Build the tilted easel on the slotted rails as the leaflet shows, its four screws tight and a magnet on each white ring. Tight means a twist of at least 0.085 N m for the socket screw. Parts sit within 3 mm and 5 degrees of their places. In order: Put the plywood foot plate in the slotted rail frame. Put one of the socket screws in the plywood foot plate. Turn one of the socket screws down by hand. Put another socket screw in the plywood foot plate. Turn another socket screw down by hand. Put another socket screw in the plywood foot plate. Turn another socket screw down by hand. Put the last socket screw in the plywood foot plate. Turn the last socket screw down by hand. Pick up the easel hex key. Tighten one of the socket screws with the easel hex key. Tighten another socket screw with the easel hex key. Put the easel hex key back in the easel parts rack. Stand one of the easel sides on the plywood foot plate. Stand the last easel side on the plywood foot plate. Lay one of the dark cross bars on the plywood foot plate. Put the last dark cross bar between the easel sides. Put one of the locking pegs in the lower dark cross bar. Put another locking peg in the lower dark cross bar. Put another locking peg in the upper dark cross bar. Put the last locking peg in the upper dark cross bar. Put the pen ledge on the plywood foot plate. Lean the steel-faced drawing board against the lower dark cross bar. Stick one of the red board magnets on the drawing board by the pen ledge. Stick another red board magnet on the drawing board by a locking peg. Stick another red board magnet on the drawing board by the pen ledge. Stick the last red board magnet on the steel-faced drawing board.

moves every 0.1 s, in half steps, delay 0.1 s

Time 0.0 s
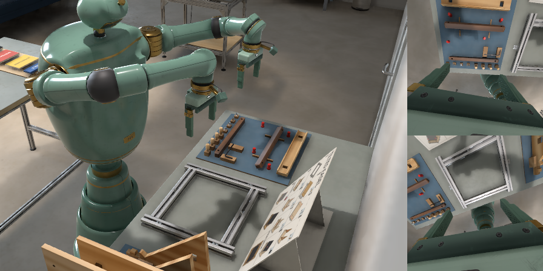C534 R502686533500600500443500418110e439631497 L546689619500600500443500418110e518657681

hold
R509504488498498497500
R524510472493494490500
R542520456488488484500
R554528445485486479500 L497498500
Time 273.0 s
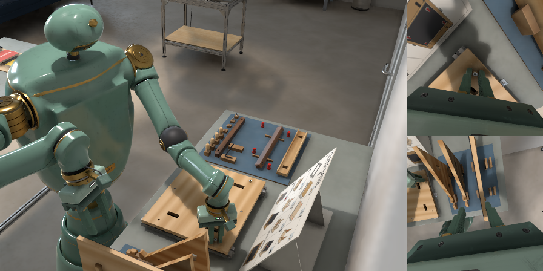C534 R444685425523597488460498408045e364655420 L514751475501600498401501484016e480703539

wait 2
L500500500500500500496
hold
L498498501500500500497
L498498501
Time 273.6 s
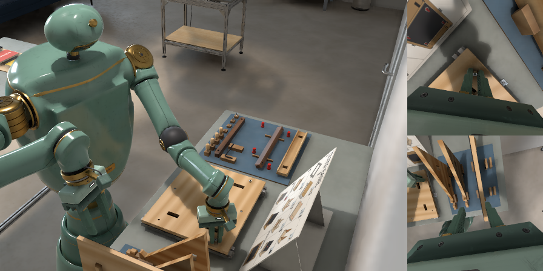C534 R444685425523597488460498408045e364655420 L514751474501600498401501484009e480703539

L498498501500500500497
hold
hold
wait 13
L500498500500518500500
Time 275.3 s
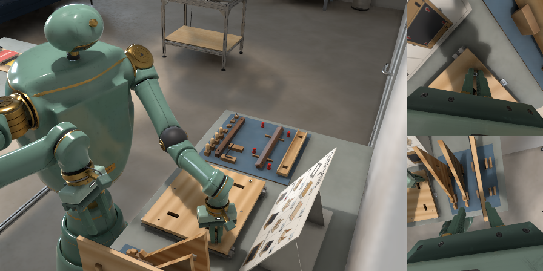C534 R444685425523597488460498408045e364655420 L514751475501600498401501484009e480703539

L500498500500550500500
L498498501500574500500
L498498501500582500500
L498498501500582500500
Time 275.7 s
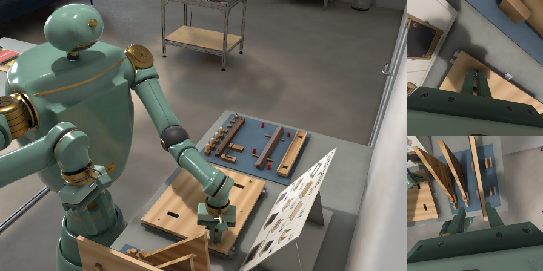C534 R444685425523597488460498408045e364655420 L514751475500600498401501515009e481702539

L498500501500582500500
L498500501499580498500
L498500501499580498500
L498500501500580500500
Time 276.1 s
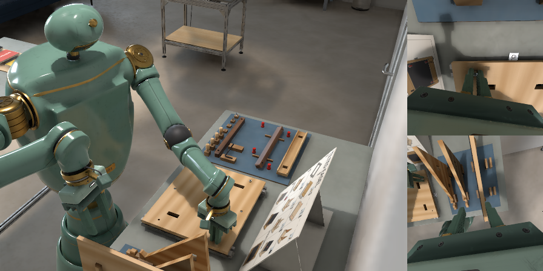C534 R444685425523597488460498408045e364655420 L514751475499600498427501568009e483702541

L498500501500580500500
L501500502500582500500
L501500502500582500500
L501498502499580498500
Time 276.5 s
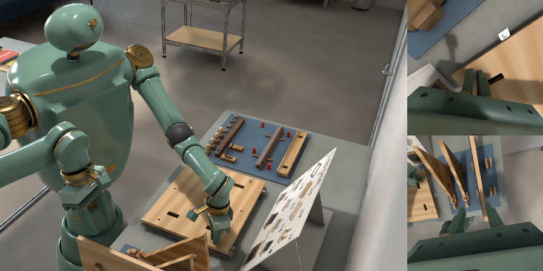C534 R444685425523597488460498408045e364655420 L514751475498600498478501598009e485700541

L498498501499580498500
L498498501500582500500
L498498501500582500500
L500498500499580498500
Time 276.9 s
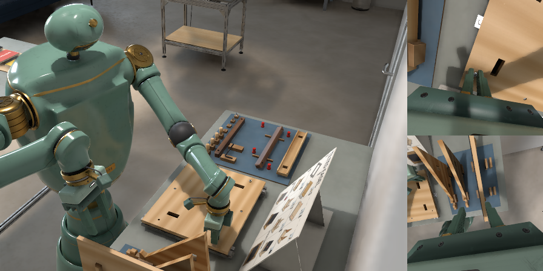C534 R444685425523597488460498408045e364655420 L515751475498600499530501596009e487699542

L500498500499582498500
L500498500500570500500
L500498500500548500500
L498498501500532500500
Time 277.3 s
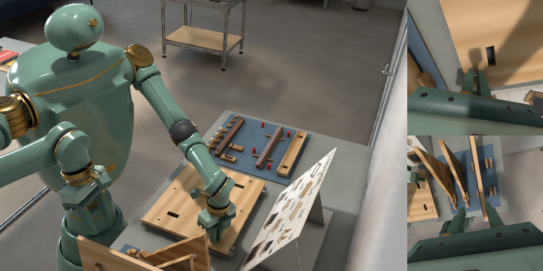C534 R444685425523597488460498408045e364655420 L515751475498600501581501559009e488698542

L498498501500526500500
L498498501500526500500
L500498500500526500500
L500498500500526500500
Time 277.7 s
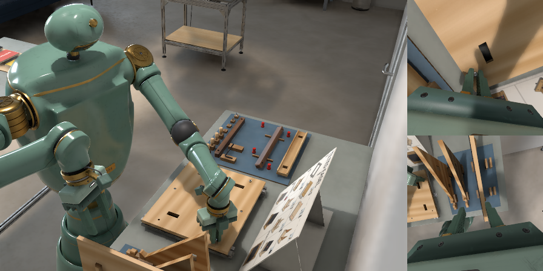C534 R444685425523597488460498408045e364655420 L515751475499600501592501539008e489698542

L500498500500528500500
L500498500500528500500
L498498501500520500500
L498498501498510501500
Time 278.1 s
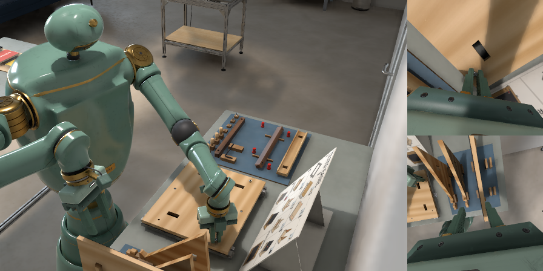C534 R444685425523597488460498408045e364655420 L515751475499600501598501520009e489697542

hold
hold
L498498501500500500507
hold
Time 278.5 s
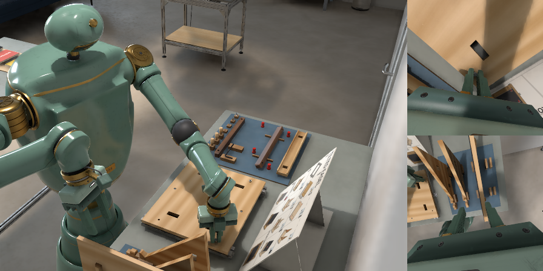C534 R444685425523597488460498408045e364655420 L515751475499600501599501516009e489698542

hold
hold
hold
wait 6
L500500500500486500500
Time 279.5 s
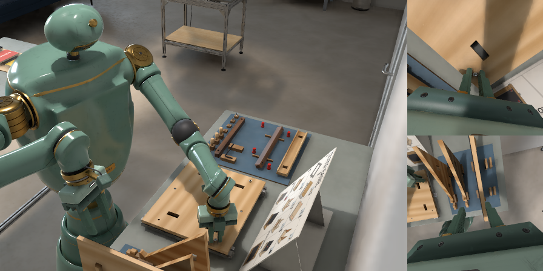C534 R444685425523597488460498408045e364655420 L515751475499600501599501516016e489698542

L500500500500462500500
L500498500500444500500
L498498501500438500500
L498498501500438500500
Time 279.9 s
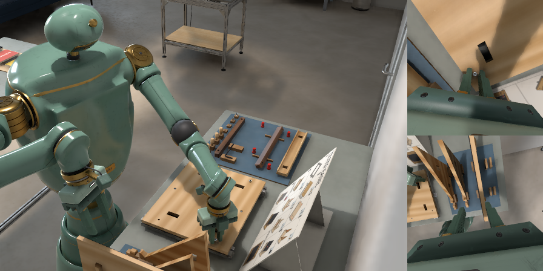C534 R444685425523597488460498408045e364655420 L515751475498600501590501544016e489698542

L498500501500438500500
L497500500500436500500
L497500500500438500500
L500498500500438500500
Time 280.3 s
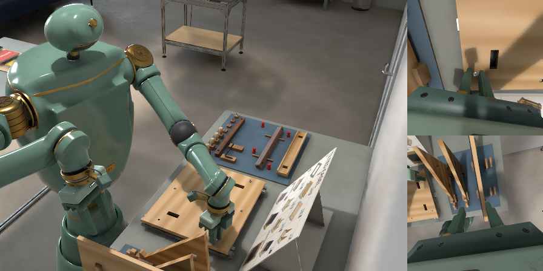C534 R444685425523597488460498408045e364655420 L515751475498600500560501580016e488699542

L500498500500438500500
L500498500500438500500
L500500500500438500500
L498500501500438500500
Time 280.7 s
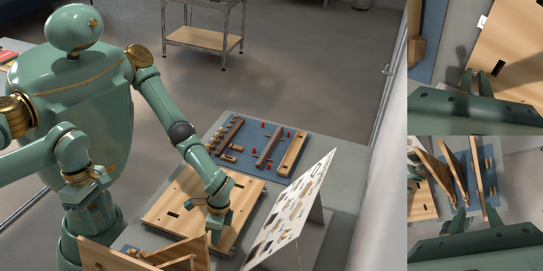C534 R444685425523597488460498408045e364655420 L515751475498600499518502598016e487700542

L498500501500438500500
L498498501500436500500
L500498500500438500500
L500498500500438500500
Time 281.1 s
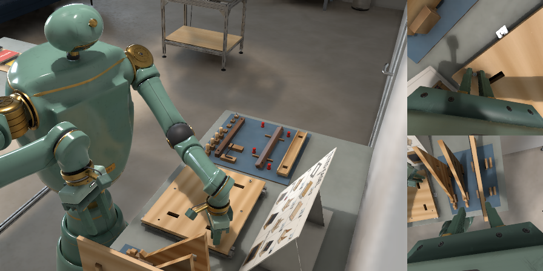C534 R444685425523597488460498408045e364655420 L514751475499600498472502596016e485701542

L501500502500438500500
L500500503500438500500
L498500501500438500500
L497498500500438500500
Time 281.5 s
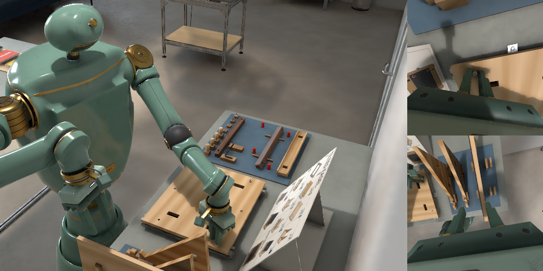C534 R444685425523597488460498408045e364655420 L514751475500600497432502573016e484702541

L500498500500438500500
L501500502500436500500
L501500502500436500500
L500498500500438500500
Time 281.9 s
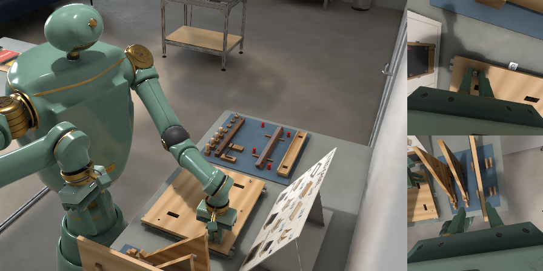C534 R444685425523597488460498408045e364655420 L514751475501600498406502535016e481703540

L498498501500438500500
L498500501500438500500
L498500501500452500500
L500500500500476500500
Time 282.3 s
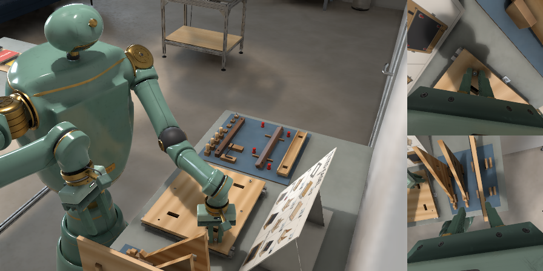C534 R444685425523597488460498408045e364655420 L514751475502600498400501490016e479703539

hold
L501498502
hold
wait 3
L500500500500500500496
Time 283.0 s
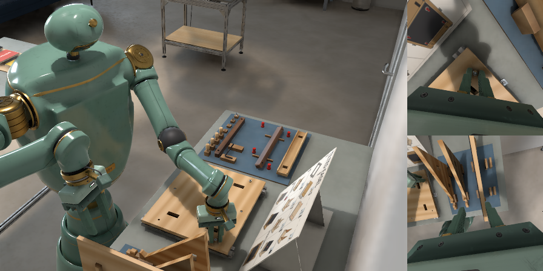C534 R444685425523597488460498408045e364655420 L514751475502600498401501485016e479703538

hold
hold
L498498501500500500497
hold
